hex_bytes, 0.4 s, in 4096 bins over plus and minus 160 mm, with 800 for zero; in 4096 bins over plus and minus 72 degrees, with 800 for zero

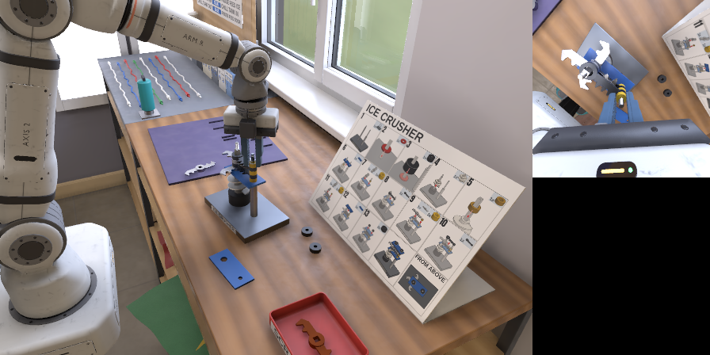R -32 467 796, 1 100 0, 98 -1 -18, 17. Camera 643, 0 54 84, 100 0 0

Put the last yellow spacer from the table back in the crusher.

7FF8027E980080E800BCD
